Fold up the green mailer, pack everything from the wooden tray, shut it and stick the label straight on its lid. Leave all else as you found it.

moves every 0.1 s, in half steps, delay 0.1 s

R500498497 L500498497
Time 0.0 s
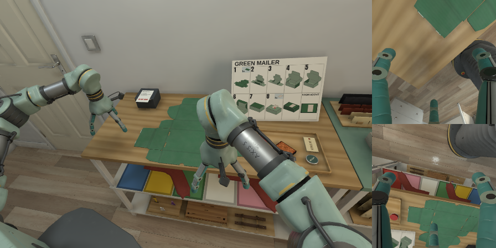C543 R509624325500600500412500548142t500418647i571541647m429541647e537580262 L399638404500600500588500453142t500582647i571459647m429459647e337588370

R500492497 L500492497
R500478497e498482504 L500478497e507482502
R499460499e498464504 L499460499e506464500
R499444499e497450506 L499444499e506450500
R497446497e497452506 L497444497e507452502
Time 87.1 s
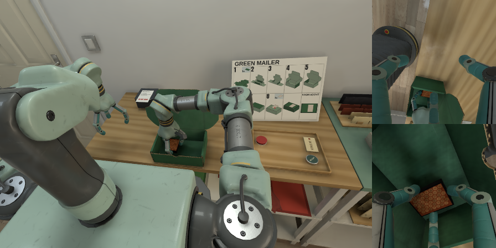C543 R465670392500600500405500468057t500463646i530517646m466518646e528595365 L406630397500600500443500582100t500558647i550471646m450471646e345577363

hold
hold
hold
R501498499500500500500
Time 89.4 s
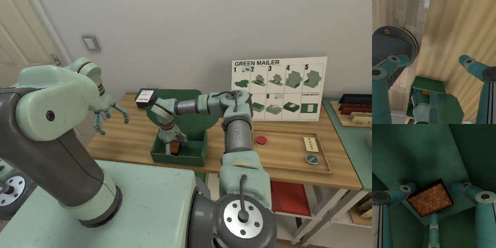C543 R465673392500600501405501468073t500455646i538522646m461522647e528597365 L406630397500600500443500582100t500558647i550471646m450471646e345577363

R500458503
R501420501
R504388496
R536384489
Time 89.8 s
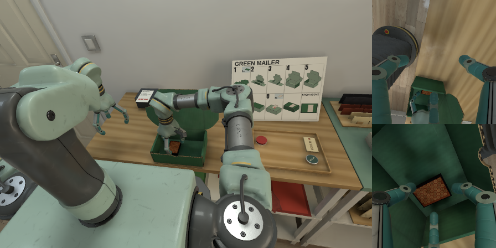C543 R465663392500600501405501468073t500455646i538522646m461522647e528592365 L406630397500600500443500582100t500558647i550471646m450471646e345577363

R580408481500502500500t500501500m501500500
R620444477497508500500
R638470473499514501500
R646486472499518501500t500503500i497498500m504498500
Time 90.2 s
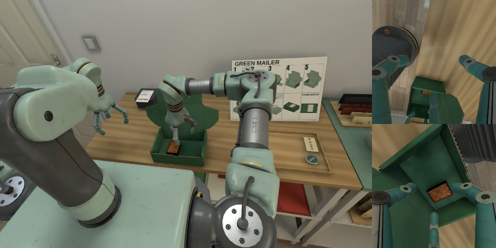C543 R480648389500600501404500471072t500456647i538522646m462522647e541580361 L406630397500600500443500582100t500558647i550471646m450471646e345577363

R646494469500520500500t500506499i492495499m508495498
R643498469499520499500t500502500i497498500m503498500
R640498469499520499500i501500500m499500500
R640498475499522499500i503502501
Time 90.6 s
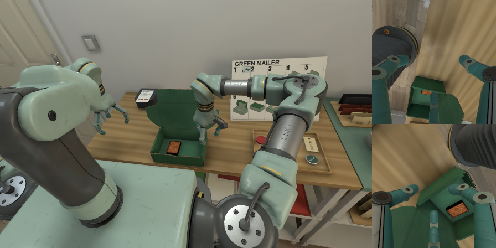C543 R508647384500600501401500483062t500460646i533519646m467520646e565579349 L406630397500600500443500582100t500558647i550471646m450471646e345577363

R639498486499522499500
R637502510499524499500
R636508536500524500500t500501500m501500500
R632516552501526499500i499499500
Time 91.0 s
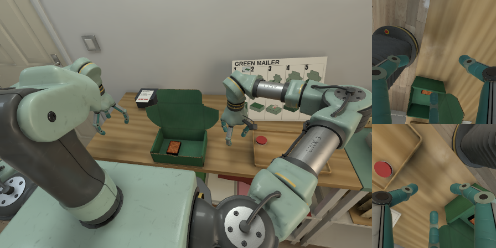C543 R534647383500600500400500498067t500459646i536521647m464521646e581579334 L406629397500600500443500582100t500558647i550471646m450471646e345577363

R632522558501526499500
R629534555500524497500t500503500i496498500m503498500
R625550548500520500500t500501500i499500500m500499500
R595546532501514499500
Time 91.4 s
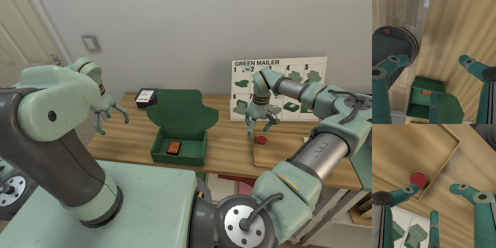C543 R559653394500600500401500514063t500461647i534520647m466520646e586583329 L406630397500600500443500582100t500558647i550471646m450471646e345577363

R550526513t500499500
Ri501500500
R499498499
hold
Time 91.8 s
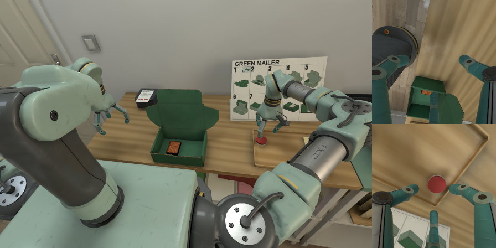C543 R569658397500600500402500519064t500460647i534520647m465520646e586586329 L406630397500600500443500582100t500558647i550471646m450471646e345577363

hold
R499502499t500501500i499500500m501500500
R500530494t500502500i497498500m503499500
R499560490t500507499i490494498m509495498
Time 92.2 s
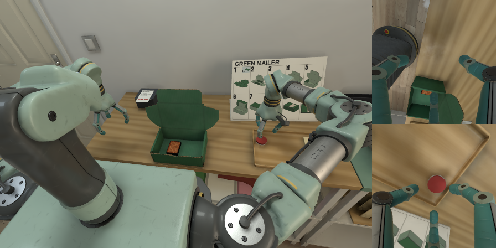C543 R568658397501600500402500519063t500461647i534520647m465520646e586587329 L406630397500600500443500582100t500558647i550471646m450471646e345577363

R499572490t500502500i497498500m503499500
R499560493t500508499i491495498m509495498
R499534496t500498501i504502501m497502501
R500514497500500500500
